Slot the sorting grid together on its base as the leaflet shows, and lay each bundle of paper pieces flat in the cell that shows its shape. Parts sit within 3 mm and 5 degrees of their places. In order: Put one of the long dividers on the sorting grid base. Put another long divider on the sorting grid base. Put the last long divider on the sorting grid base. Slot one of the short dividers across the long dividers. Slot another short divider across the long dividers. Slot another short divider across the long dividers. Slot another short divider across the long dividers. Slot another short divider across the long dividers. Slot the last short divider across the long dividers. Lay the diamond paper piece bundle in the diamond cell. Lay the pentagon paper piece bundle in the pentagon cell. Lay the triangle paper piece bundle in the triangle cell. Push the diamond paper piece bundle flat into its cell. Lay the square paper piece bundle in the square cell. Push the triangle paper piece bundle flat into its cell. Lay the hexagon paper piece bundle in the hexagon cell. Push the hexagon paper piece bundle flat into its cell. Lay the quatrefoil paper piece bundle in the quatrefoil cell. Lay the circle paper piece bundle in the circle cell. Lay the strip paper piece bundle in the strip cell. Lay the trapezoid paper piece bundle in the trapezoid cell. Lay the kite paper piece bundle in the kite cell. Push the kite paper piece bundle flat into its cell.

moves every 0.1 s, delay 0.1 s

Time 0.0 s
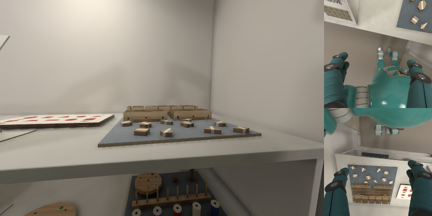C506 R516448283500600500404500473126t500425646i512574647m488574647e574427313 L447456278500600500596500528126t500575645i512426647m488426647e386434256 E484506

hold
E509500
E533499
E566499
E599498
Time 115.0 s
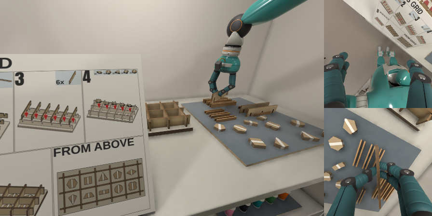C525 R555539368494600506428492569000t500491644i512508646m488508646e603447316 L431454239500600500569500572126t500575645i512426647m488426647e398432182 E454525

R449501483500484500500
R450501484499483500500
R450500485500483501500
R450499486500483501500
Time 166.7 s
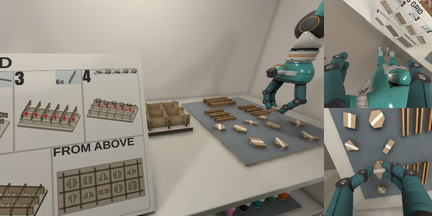C525 R597543341500600500487500599018t500482645i512516647m488517646e609427295 L431454239500600500569500572126t500575645i512426647m488426647e398431183 E454525

R451499513500499501500
R452499514
R453501515
R452501515
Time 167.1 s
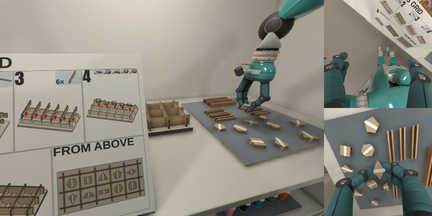C525 R575543347500600500486500599018t500482645i512516647m488517646e607432304 L431454239500600500569500572126t500575645i512426647m488426647e398431183 E454525

R451500515
R451500515
R451500515
R451500514
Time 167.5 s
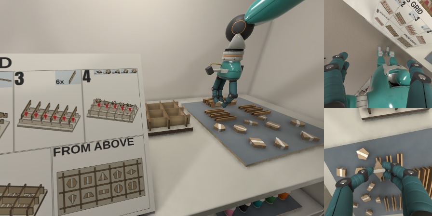C525 R554543353499600500486500599018t500482645i512516647m488517646e603443315 L431454239500600500569500572126t500575645i512426647m488426647e398431182 E454525

R450500515501499500500
R450500514
R450499513
R452499513e466526522
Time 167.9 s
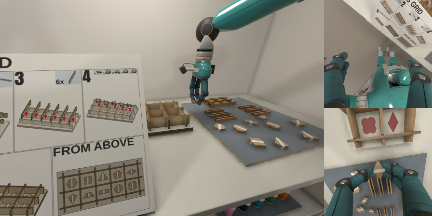C525 R532543359500600500486500599018t500482645i512516647m488517646e594457326 L431454239500600500569500572126t500575645i512426647m488426647e398431182 E454525

R454498513500500500500
R460501512
R469505510
R481509506
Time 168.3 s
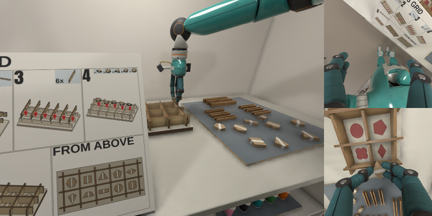C525 R513542365500600500486500599017t500482645i512515646m488518647e579468335 L431454239500600500569500572126t500575645i512426647m488426647e398431183 E454525

R492511502
R498509501
R500505500
hold
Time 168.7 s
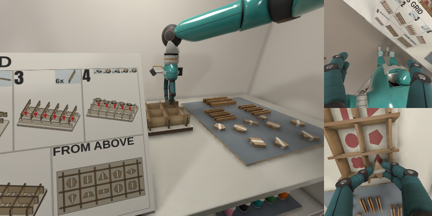C525 R508546367500600500486500599017t500482645i512515646m488518647e574472336 L431454239500600500569500572126t500575645i512426647m488426647e398431183 E454525

hold
hold
R499502499500501500500
R499504499500503500500
R499506499500504500500
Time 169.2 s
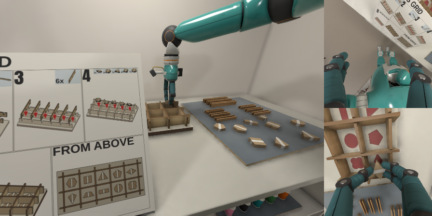C525 R507547367500600500486500599017t500482645i512515646m488518647e574472336 L431454239500600500569500572126t500575645i512426647m488426647e398431183 E454525

R499505499500504500500
R499505499500504500500
R499504500500503500500
R499503500500502500500
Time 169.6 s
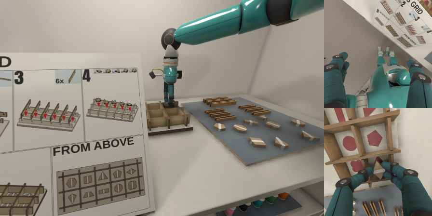C525 R507549366500600500492500600017t500482645i512515646m488518647e574473336 L431454239500600500569500572126t500575645i512426647m488426647e398431183 E454525

hold
hold
hold
R500499500500499500500
R500499501500498500500t500503499i500499500m500496499
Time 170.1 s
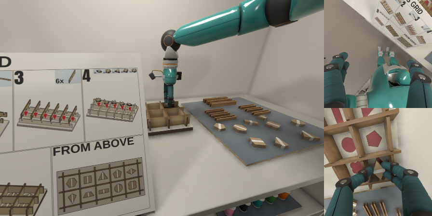C525 R507550366500600500494500600017t500482645i512515646m488518647e573474337 L431454239500600500569500572126t500575645i512426647m488426647e398431183 E454525

R500499501t500501500m500499500
Rt500499500i500501500m500501500
Rt500498500i500502500m500502500
Rt500497500i500504500m500503500
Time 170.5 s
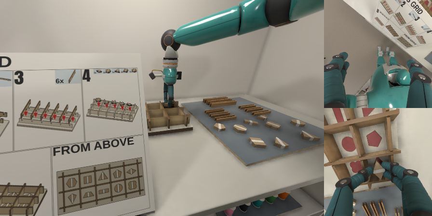C525 R507550366500600500492500600019t500481645i512516647m488518647e573474337 L431454239500600500569500572126t500575645i512426647m488426647e398431183 E454525

Rt500497500m500503500
Rt500498500i500504500
hold
hold
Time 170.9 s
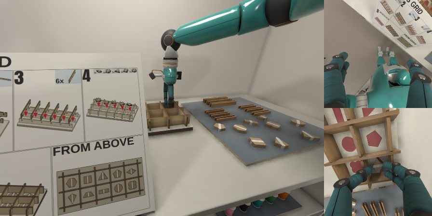C525 R507550366500600500492500600025t500478645i512519647m488521647e573474337 L431454239500600500569500572126t500575645i512426647m488426647e398431183 E454525

Ri500501500
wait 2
R500494500t500499500
R501487499i500501500
R504485497500496500500
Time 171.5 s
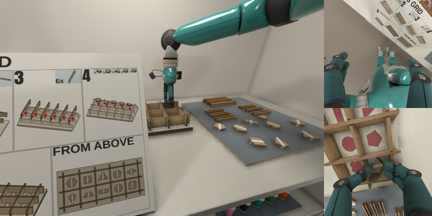C525 R507549366500600500492500600027t500478645i512521647m488522647e573473337 L431454239500600500569500572126t500575645i512426647m488426647e398431183 E454525

R509487495500492500500t500499500i500501500m500501500
R514492492500488500500
R518498489500485499500t500499500i500501500m500501500
R520501488499483499500
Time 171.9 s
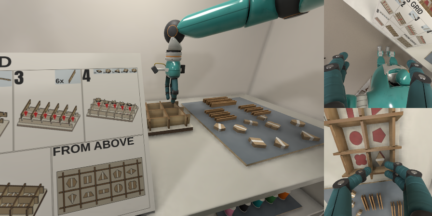C525 R510543364500600500481500598029t500477645i512522647m488522647e578469335 L431454239500600500569500572126t500575645i512426647m488426647e398431183 E454525

R521501489499482500500t500499500i500502500m500501500
R521501488500482500500t500499500
R521501487500482500500t500498500m500502500
R520500487500482500500
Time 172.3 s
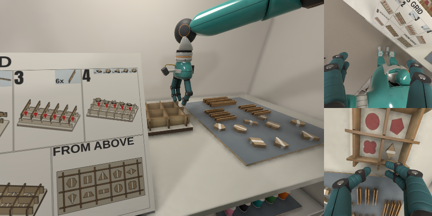C525 R519544359500600500456500590031t500476645i512524647m488523647e586465332 L431454239500600500569500572126t500575645i512426647m488426647e398431183 E454525

R520500487499482500500i500501500
R520500488499481500500t500499500
R520501488500482500500t500499500i500502500m500501500
R521501488500482500500t500499500
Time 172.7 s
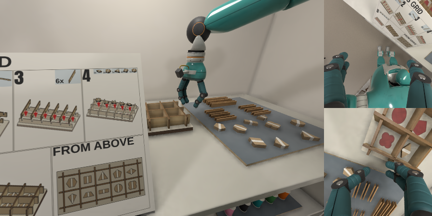C525 R528544354500600500433500574034t500474645i512525647m488525647e593459327 L431454239500600500569500572126t500575645i512426647m488426647e398431183 E454525

R522501488500482500500t500498500m500502500
R522501489499482500500t500499500
R522500489499482500500t500499500i500501500
R521500488500482500500t500499500
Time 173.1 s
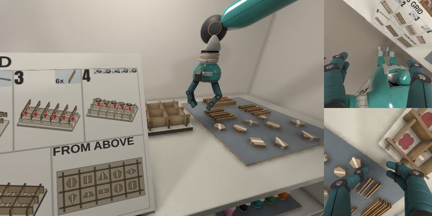C525 R538544348500600500415500553037t500472645i512526647m488526647e598451322 L431454239500600500569500572126t500575645i512426647m488426647e398431183 E454525

R520500486500482500500i500502500m500501500
R521500487500482500500t500499500
R520501488500483500500t500499500m500502500
R518506490500484500500t500499500
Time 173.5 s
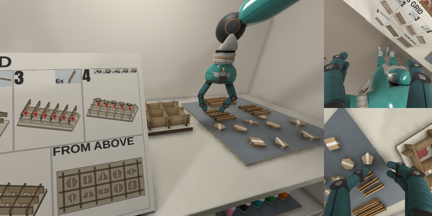C525 R547544343500600500404500528039t500472645i512528647m488527647e602443316 L431454239500600500569500572126t500575645i512426647m488426647e398431183 E454525

R516512492500487500500
R510519495500492499500
R504523498
R501520500
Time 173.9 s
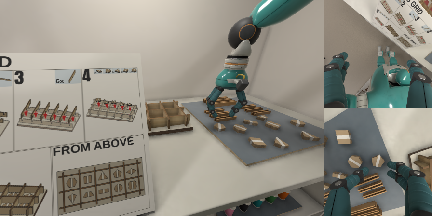C525 R553549339500600500400500510041t500471645i512528647m488529647e603441314 L431454239500600500569500572126t500575645i512426647m488426647e398431183 E454525

R500514501
R500507500500500500500
hold
hold
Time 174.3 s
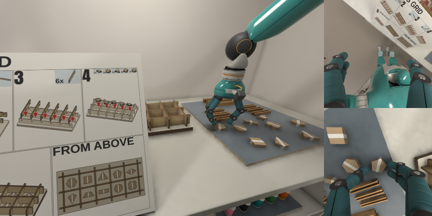C525 R553556339500600500400500509041t500471645i512528647m488529647e602445317 L431454239500600500569500572126t500575645i512426647m488426647e398431183 E454525

hold
R500504501500499500500
R500508501
R500509501
R500508500
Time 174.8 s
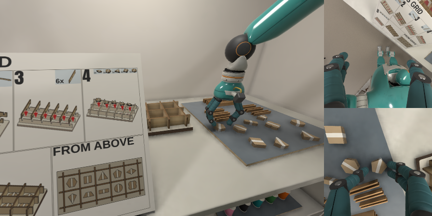C525 R554557340501600500400501508041t500471645i512528647m488529647e602446318 L431454239500600500569500572126t500575645i512426647m488426647e398431183 E454525

R500507500
R500506500
hold
hold
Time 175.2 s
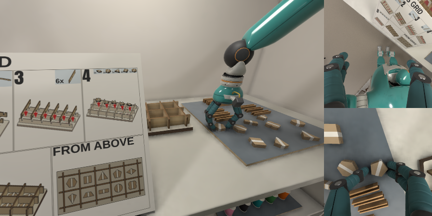C525 R554560340500600500400500508041t500471645i512528647m488529647e602449319 L431454239500600500569500572126t500575645i512426647m488426647e398431183 E454525

Rt500504500i500495500m500495500
Rt500505500i500494500m500494500
Rt500505500m500494500
Rt500505500i500494499m500494499
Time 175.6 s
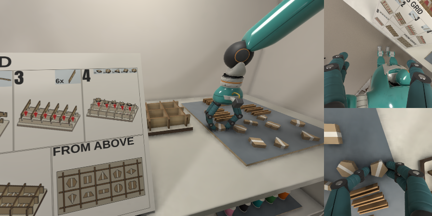C525 R554561340500600500400500508035t500474645i512525647m488525647e602449319 L431454239500600500569500572126t500575645i512426647m488426647e398431183 E454525

Rt500505500i500494499m500494499
Rt500499500i500499500m500497500
Rt500503499i500498499m500498499
hold
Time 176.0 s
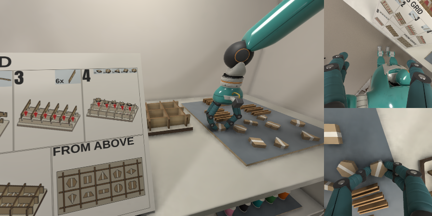C525 R553561339500600500400500508029t500476646i512522647m488522647e602449319 L431454239500600500569500572126t500575645i512426647m488426647e398431183 E454525

Rt500505499m500498499
Ri500498500
hold
hold
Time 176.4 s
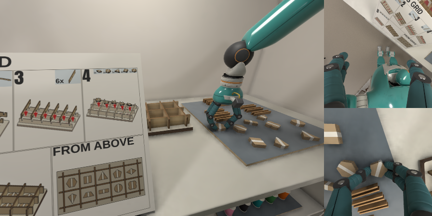C525 R554561339500600500400500508028t500476646i512522646m488522647e602449319 L431454239500600500569500572126t500575645i512426647m488426647e398431183 E454525

R500493500
R500486500
R500479500
R500474501
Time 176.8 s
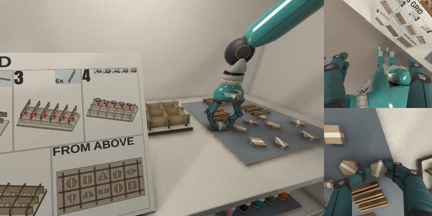C525 R554558339500600500400500508028t500477646i512522647m488522647e602447318 L431454239500600500569500572126t500575645i512426647m488426647e398431183 E454525

R498470502500503500500
R494470503500507500500e505488490
R489479504500512500500
R486491505499516500500
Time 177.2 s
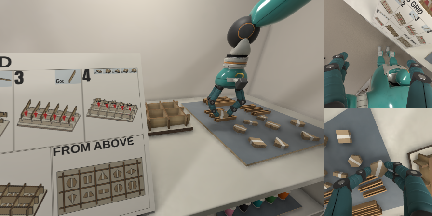C525 R552546340500600500401500513028t500477646i512522647m488522647e603440313 L431454239500600500569500572126t500575645i512426647m488426647e398431183 E454525

R484499505499518500500
R483499507500519500500
R484500507500519500500
R484500507500519500500
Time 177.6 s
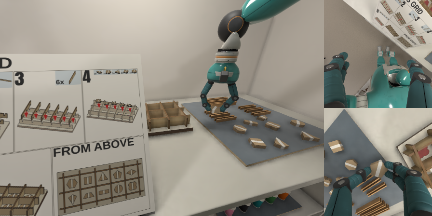C525 R546544342500600500408501538028t500477646i512522647m488522647e602444316 L431454239500600500569500572126t500575645i512426647m488426647e398431182 E454525

R484500507501519500500
R483499506501519500500
R483499505500518500500
R483500506500518500500
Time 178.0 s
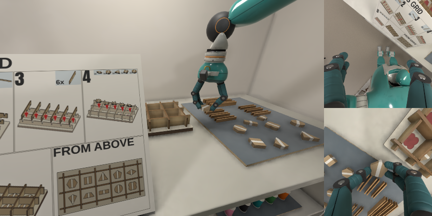C525 R538543346500600500425500566028t500477646i512522647m488522647e599451322 L431454239500600500569500572126t500575645i512426647m488426647e398431182 E454525

R484500507500519501500
R484501506500519501500
R484500506500518500500
R484500506500518500500
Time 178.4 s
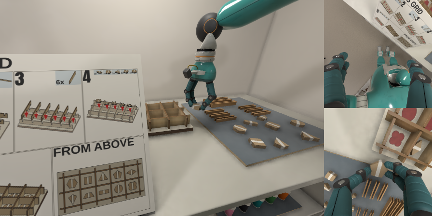C525 R532543348500600500443500582028t500477646i512522647m488522647e596455325 L431454239500600500569500572126t500575645i512426647m488426647e398431182 E454525

R484499506501519500500
R484500506500519500500
R484500507500519500500
R484500506500518500500
